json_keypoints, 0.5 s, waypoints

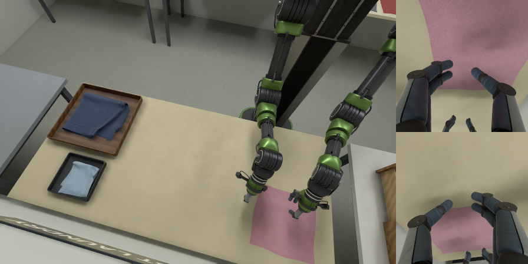R 717 -197 84, 2 1 -100, -98 19 -2, 34, tips 0 -26 145, 12 25 147, -12 25 147. L 726 1 84, 3 -4 -100, 99 -12 3, 34, tips 0 26 146, 12 -25 147, -12 -25 147. Base. Camera 975 -393 1016, -46 -10 -88, -26 96 3
{"right": {"points": [714.4, -199.1, 203.8, 743.5, -202.5, 84.4, 690.3, -192.3, 83.4], "thumb": [0.0, -26.1, 145.5], "index": [11.5, 25.3, 146.6], "middle": [-11.5, 24.9, 146.8]}, "left": {"points": [722.7, 6.1, 203.6, 752.6, -2.3, 84.6, 698.9, 3.9, 83.0], "thumb": [0.0, 26.1, 145.8], "index": [11.5, -24.9, 146.5], "middle": [-11.5, -25.0, 146.7]}, "base": [0.0, 0.0, 0.000]}

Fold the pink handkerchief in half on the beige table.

{"right": {"points": [774.8, -113.9, 174.9, 801.8, -114.9, 54.8, 747.6, -112.0, 54.9], "thumb": [0.0, -25.8, 145.4], "index": [11.5, 25.4, 146.5], "middle": [-11.5, 25.0, 146.7]}, "left": {"points": [780.3, 121.9, 173.9, 807.4, 122.2, 54.0, 753.7, 121.0, 53.9], "thumb": [0.0, 26.2, 145.8], "index": [11.5, -24.7, 146.5], "middle": [-11.5, -25.1, 146.6]}}
